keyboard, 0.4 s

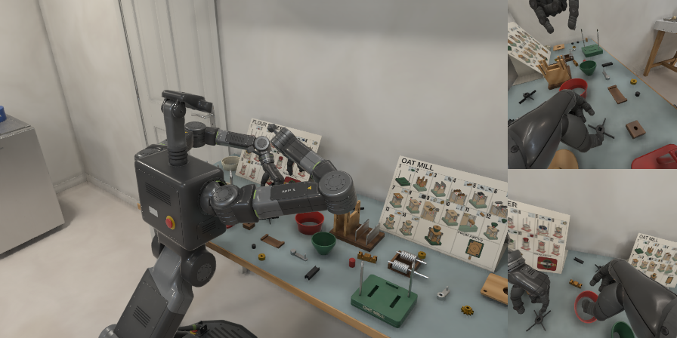R 117 730 1391, -17 94 29, 86 0 50, 18, tips 15 24 124, 15 70 126, 6 43 74, -10 40 66, -21 39 59. L 6 889 1478, -31 88 -35, -76 0 65, 23, tips 15 -20 125, 15 -73 125, 6 -43 74, -10 -40 66, -21 -39 59. Base. Camera 991, -3 46 89, 100 6 0

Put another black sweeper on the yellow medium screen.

L> d3 f42 s12
